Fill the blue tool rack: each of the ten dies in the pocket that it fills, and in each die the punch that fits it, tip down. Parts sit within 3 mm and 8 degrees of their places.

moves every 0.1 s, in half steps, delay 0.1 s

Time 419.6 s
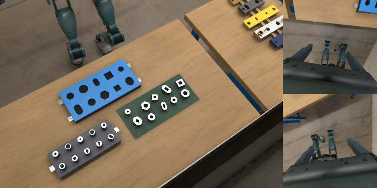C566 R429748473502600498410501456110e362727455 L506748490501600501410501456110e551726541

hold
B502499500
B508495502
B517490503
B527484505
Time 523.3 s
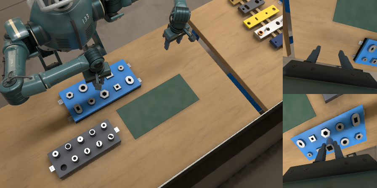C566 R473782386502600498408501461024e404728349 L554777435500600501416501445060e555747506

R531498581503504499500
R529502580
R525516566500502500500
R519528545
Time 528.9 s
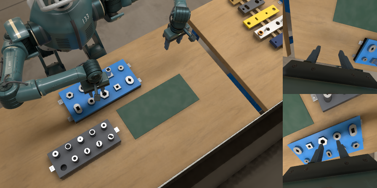C566 R470786372502600499410501457042e398732347 L554777435500600501416501445060e555747506

R473500416500494500500
R474500417500494500500
R473500419499494502500
R473498419499494502500
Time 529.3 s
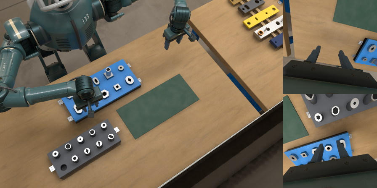C566 R465786355503600499412502452042e388735345 L554777435500600501416501445060e555747506

R474500417500492500500
R474502417498492499500e477504499
R473502419498494499500
R478508427498496499500
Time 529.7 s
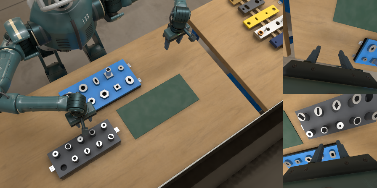C566 R459786337503600499415502447042e383737344 L554777435500600501416501445060e555747506

R483528444
R491540466
R495536485
R498522496
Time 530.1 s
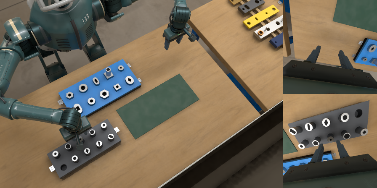C566 R455791325503600499416502446042e381740344 L554777435500600501416501445060e555747506

R500510500
hold
R500500500
hold
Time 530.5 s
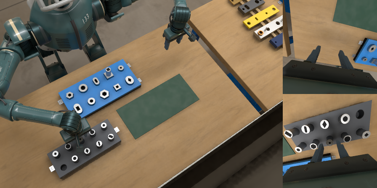C566 R455794325503600498416502446042e380742343 L554777435500600501416501445060e555747506

R500502500
R501506498
R501516498502498501500
R501526498
R501532498
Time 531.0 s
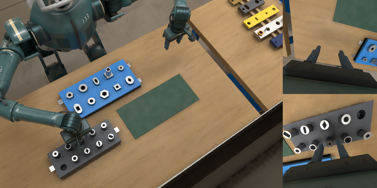C566 R455796325503600499417502445042e381742343 L554777435500600501416501445060e555747506

R500526500
R500516500499500502500
R500506500
hold
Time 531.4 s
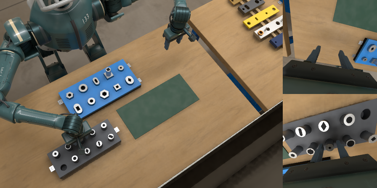C566 R455801324502600499417501445042e381745343 L554777435500600501416501445060e555747506

hold
R500500500500500500460
R500500500500500500460
R500500500500500500461
hold
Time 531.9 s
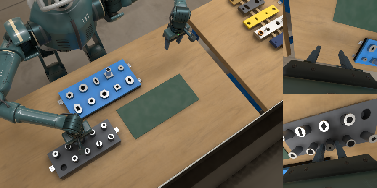C566 R455801325502600499417501445030e381745343 L554777435500600501416501445060e555747506

hold
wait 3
R500490500
R500478500
R500456500
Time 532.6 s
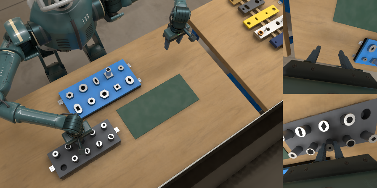C566 R455801325502600499417501445024e381744343 L554777435500600501416501445060e555747506

R502440501
R505428508
R510426521e507462507
R520448546
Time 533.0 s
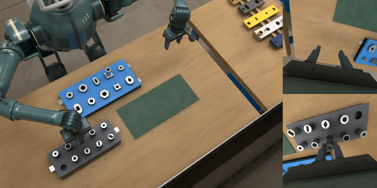C566 R456789325502600499417501445024e382740344 L554777435500600501416501445060e555747506

R530476569
R534496581
R534498581
R534498581501500498500
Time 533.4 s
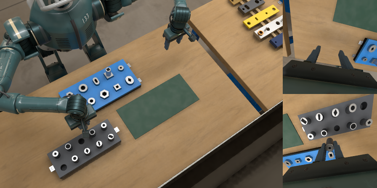C566 R461782338502600498417501445024e385735344 L554777435500600501416501445060e555747506

R536496582e533486507
R536496582
R536498582
R536498582
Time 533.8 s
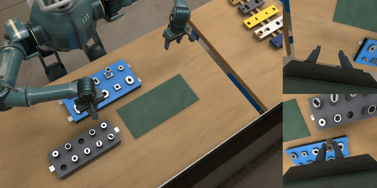C566 R469782355502600499417501445024e393733346 L554777435500600501416501445060e555747506

R534500581
R536500582
R536500582e554482520
R536498582
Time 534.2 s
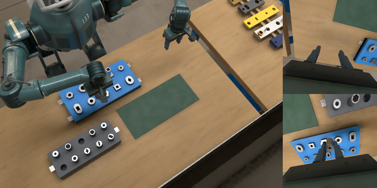C566 R476782372502600499417501445024e403731348 L554777435500600501416501445060e555747506

R536498582
R536498582
R536498582
R534498581
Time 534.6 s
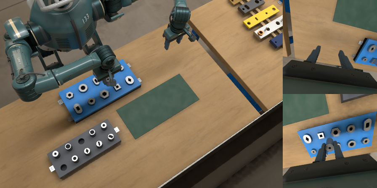C566 R484782390502600499417501445024e416728354 L554777435500600501416501445060e555747506

R536500582
R536500582499500497500
R533502578
R526516559
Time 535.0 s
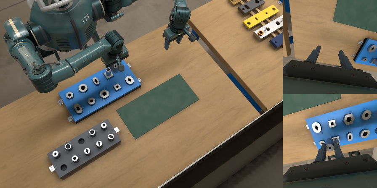C566 R491782407503600498417501445024e429726363 L554777435500600501416501445060e555747506

R518534542e533506526
R510536521
R503524507
R500512500
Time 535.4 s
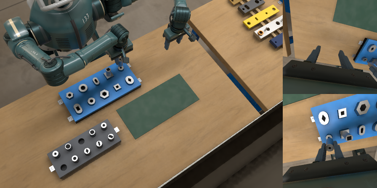C566 R495787417503600498417502445024e436727368 L554777435500600501416501445060e555747506

hold
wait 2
R502500501
R503502502
R502504501
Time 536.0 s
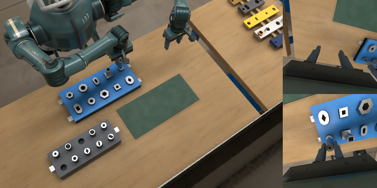C566 R496789417503600498417502445024e437728368 L554777435500600501416501445060e555747506

R502504501
R500506500
R500506500
R500504500
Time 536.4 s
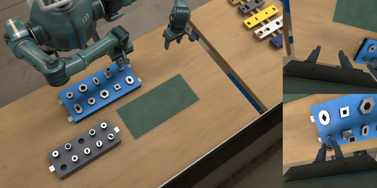C566 R496790417503600498417502445024e437728368 L554777435500600501416501445060e555747506

R500504500
R500506500
R500508500
R499508502
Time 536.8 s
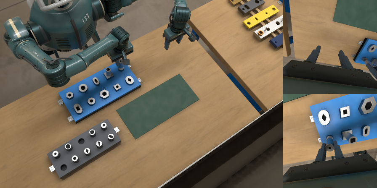C566 R496792417503600498417502445024e437729368 L554777435500600501416501445060e555747506

R499506502
R500506500
R500506500
R500506500
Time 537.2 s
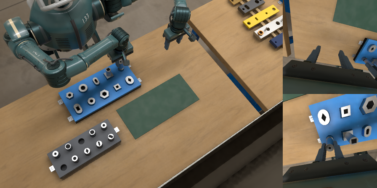C566 R496793417503600498417502445024e437730368 L554777435500600501416501445060e555747506

R499506502
R500506500
R500504500
hold
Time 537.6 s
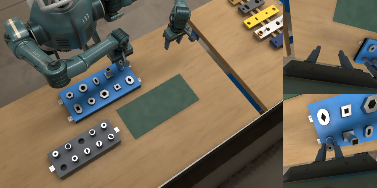C566 R496795417503600498417502445024e438731368 L554777435500600501416501445060e555747506

hold
R500502500500500500518
hold
hold
hold
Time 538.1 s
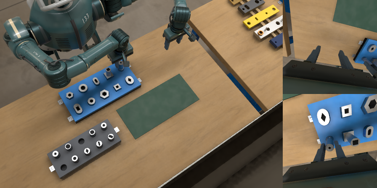C566 R496795417503600498417502445039e438731368 L554777435500600501416501445060e555747506

hold
hold
R500494500
R500486500
R499470497
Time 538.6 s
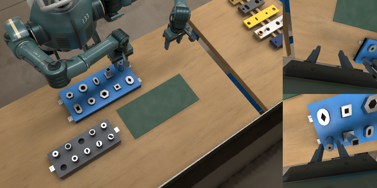C566 R496795417503600498417502445042e438731368 L554777435500600501416501445060e555747506

R499450494
R494452475
R487472442
R483492418
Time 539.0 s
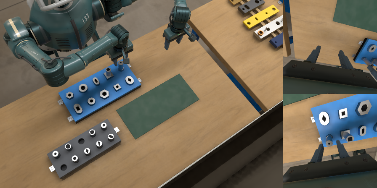C566 R495787415503600498417502445042e435727367 L554777435500600501416501445060e555747506

R480500412
R481500414
R481500414
R482500413
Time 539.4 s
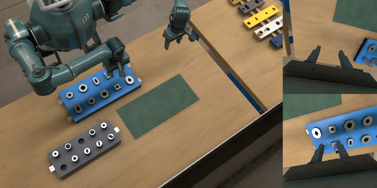C566 R492786398503600499417502445042e425729358 L554777435500600501416501445060e555747506

R482502413e455506474
R484502414
R485500412
R485500412
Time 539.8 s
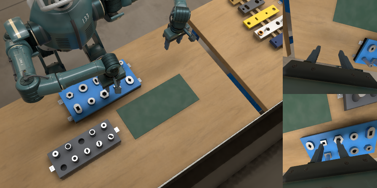C566 R488786379503600499417502445042e415731352 L554777435500600501416501445060e555747506

R482500413
R480500412
R483500411
R483500411
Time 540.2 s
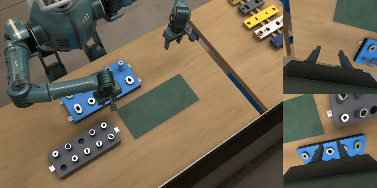C566 R484786361503600499417502445042e408733349 L554777435500600501416501445060e555747506

R483500411
R482500413
R484500414
R484500414
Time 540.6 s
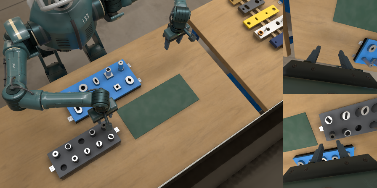C566 R480786342503600499417502445042e403736347 L554777435500600501416501445060e555747506

R484502414
R485514424
R489532446
R494540468499500502500
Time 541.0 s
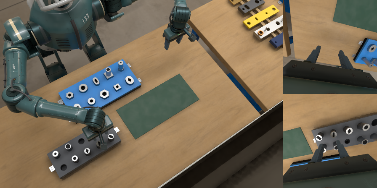C566 R477787324503600499417502445042e403738346 L554777435500600501416501445060e555747506

R499534487e503508499
R499520497
hold
hold
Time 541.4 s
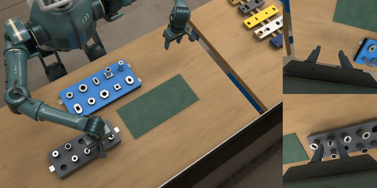C566 R476794320503600499417501445042e404741346 L554777435500600501416501445060e555747506

hold
R500506500
R500512500
R500524500
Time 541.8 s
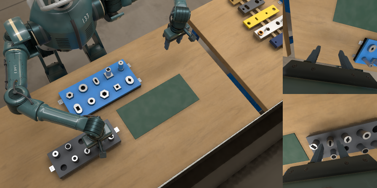C566 R476795320503600498417501445042e403741345 L554777435500600501416501445060e555747506

R500530500
R498528499
R498518499
R500510500
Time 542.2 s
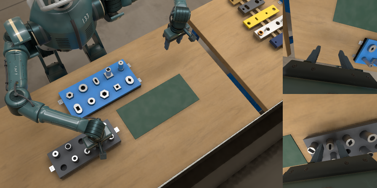C566 R476800320503600499417501445042e403743345 L554777435500600501416501445060e555747506

hold
hold
hold
R500500500501500498460
R500500500501500498460
